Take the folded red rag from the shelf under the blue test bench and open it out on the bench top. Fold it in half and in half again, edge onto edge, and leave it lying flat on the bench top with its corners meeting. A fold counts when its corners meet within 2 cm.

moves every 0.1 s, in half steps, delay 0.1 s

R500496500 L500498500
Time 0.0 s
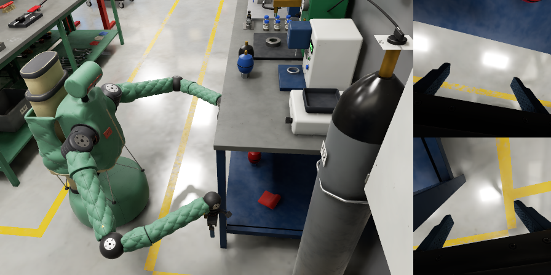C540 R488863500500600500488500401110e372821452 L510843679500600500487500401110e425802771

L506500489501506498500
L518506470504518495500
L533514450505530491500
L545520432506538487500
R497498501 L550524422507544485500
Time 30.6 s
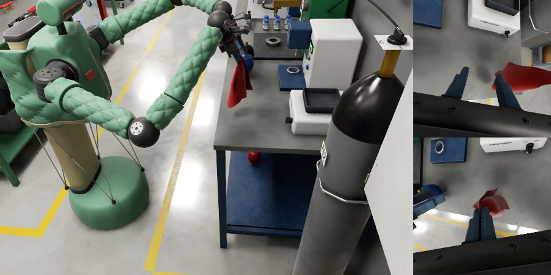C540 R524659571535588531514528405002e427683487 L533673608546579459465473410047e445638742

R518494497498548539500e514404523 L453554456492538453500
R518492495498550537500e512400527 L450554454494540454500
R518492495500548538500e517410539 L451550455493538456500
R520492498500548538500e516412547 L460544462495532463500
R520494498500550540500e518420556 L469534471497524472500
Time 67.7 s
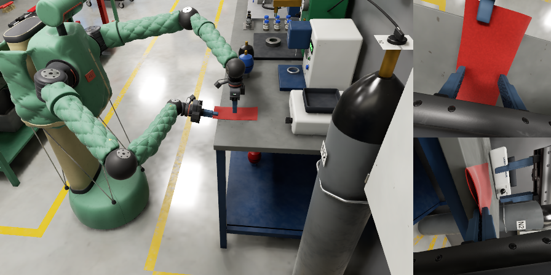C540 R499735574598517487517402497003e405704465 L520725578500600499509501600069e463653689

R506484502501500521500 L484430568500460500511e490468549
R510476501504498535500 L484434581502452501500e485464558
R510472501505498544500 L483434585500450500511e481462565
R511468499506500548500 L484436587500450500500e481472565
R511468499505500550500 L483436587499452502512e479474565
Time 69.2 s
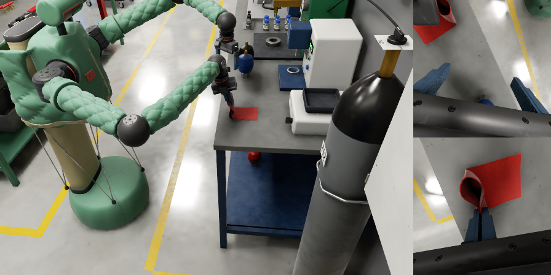C540 R516718572523597497596476489003e420674477 L513691620499600499432500573110e448631729

R554498494506500548500
R565510494506500546500
R568522492505500544500
R561526492504500541500e561512623 Le510512489
R548530494502500532500
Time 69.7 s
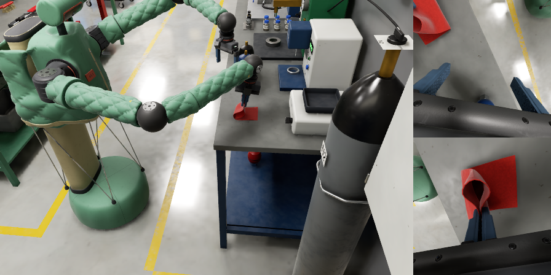C540 R532720570481598503597519489003e434675498 L513691620500600500432500573110e448631729

R535530495502500526500
R525530493502500520500
R518522495500500513500
R509512497500500506500
R501502498499500502500
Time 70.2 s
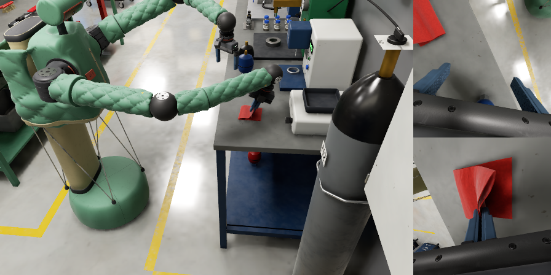C540 R541728569462592505592539489003e442678518 L513691620500600499432500573110e448631730

hold
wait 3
L497498497
L496498494
L496496492
hold
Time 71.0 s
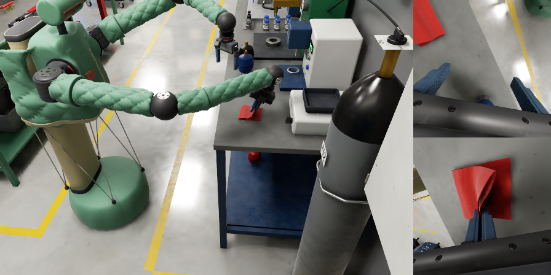C540 R541728569462592505592539489003e443678519 L513692620500600499432500573110e448631730

hold
hold
R503500499501502503500
R509504499501504504500
R516506497501504504500
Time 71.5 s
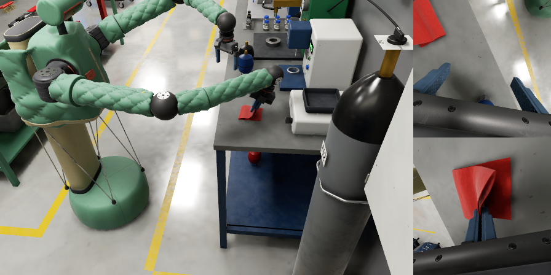C540 R541728569461592505591539489003e443678520 L513691619500600499432500573110e448631729

R518506495499504504500
R514506494499504504500
R508504496
R501502496500502500500
hold
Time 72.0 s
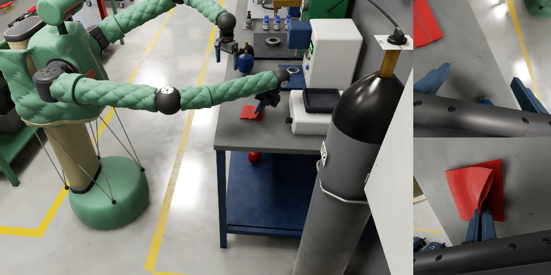C540 R546730568458590507589543486003e446679530 L513691619500600499432500573110e448631729

hold
hold
R496498501500500500525
hold
hold
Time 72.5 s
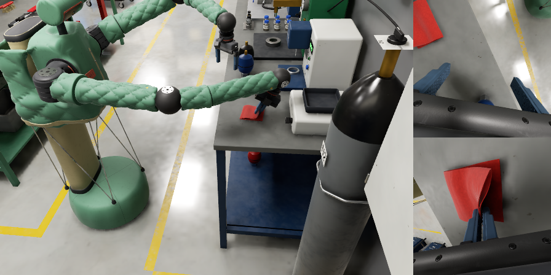C540 R546730568458590507589543485015e446679530 L513691619500600499432500573110e448631729

hold
R494496498501500498519
R497488497
R503480497501500496507
R518470497499500491500
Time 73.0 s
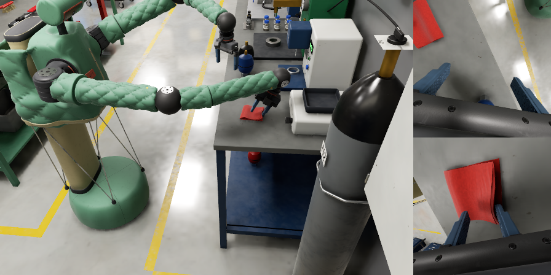C540 R547729568458591507589542485054e446678530 L513691619500600499432500573110e448631729

R529460495499498485513
R527440496498496480500
R511422497497494476517e502458501
R490410499496496473500e488456454 Le507506485
R469410498495498471517e479462428
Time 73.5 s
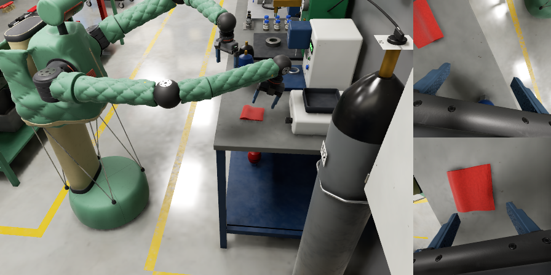C540 R552713567475597503596525487084e444667524 L513692619499600499432500573110e448631729

R455412502497498470500e473468420
R452418506497498470509
R458430505498500474500
R469448505499500483500
R482474503501500492500
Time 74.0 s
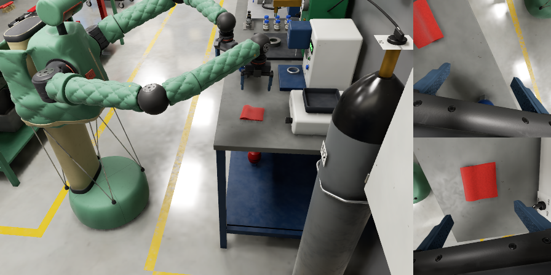C540 R543695569498600500599502488110e436660505 L513691619500600499432500573110e448630729

hold
L497498501
hold
R496496499
L496496499
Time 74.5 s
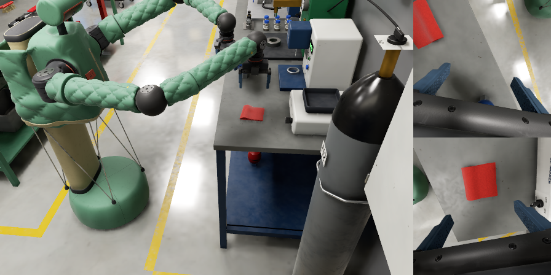C540 R541694569500600500599500488110e435659501 L513692619499600499432500573110e448630729

R494494498
R495496496
R497496497
hold
hold
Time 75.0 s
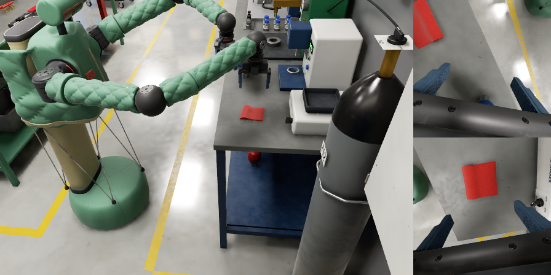C540 R541693568500600500599500488110e434659501 L513691619500600499432500573110e448630729

hold
L498496499
hold
hold
hold
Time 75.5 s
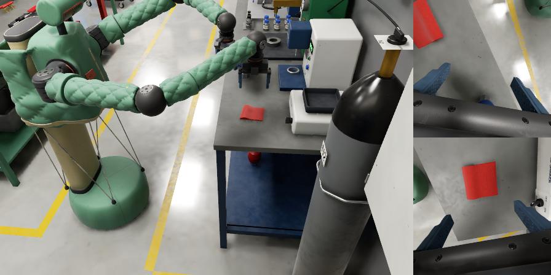C540 R541693568500600500599500488110e434659501 L513691619500600499432500573110e448630729

hold
hold
hold
hold
hold
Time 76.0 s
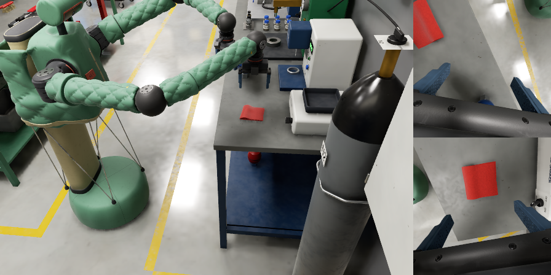C540 R541693568500600500599500488110e434659501 L513691619500600499432500573110e448630729

done
